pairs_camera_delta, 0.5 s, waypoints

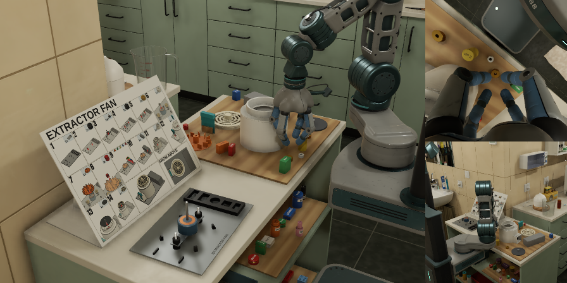R 227 -14 1513, 1 88 48, -61 38 -69, 33, tips 0 -26 157, 26 0 158, 0 26 157, -26 0 157. Base. Camera 797, -1 -88 -47

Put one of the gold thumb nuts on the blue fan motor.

position x=+0 y=+55 z=+32 rotation rx=+0.0 ry=+0.3 rz=-0.2 thumb thumb_x=+0 thumb_y=+0 thumb_z=+0 index index_x=+1 index_y=+0 index_z=+0 middle middle_x=+0 middle_y=+0 middle_z=+0 ring ring_x=-1 ring_y=+0 ring_z=+0 | base forward=+0 left=+0 turn_left=+0.0
